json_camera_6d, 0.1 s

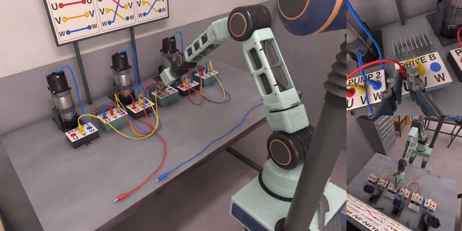R -60 -131 1296, -40 31 86, 78 -38 50, 11. Base. Camera 715, -4 -82 -56
{"arm": {"position": [-0.060, -0.131, 1.296], "rotation": [-0.481, -0.872, 0.088, 0.780, -0.380, 0.497], "gripper": 0.011}, "base": [0.000, 0.000, 0.000]}

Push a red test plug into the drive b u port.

{"arm": {"position": [-0.059, -0.122, 1.300], "rotation": [-0.487, -0.868, 0.094, 0.780, -0.384, 0.495], "gripper": 0.000}, "base": [0.000, 0.000, 0.000]}
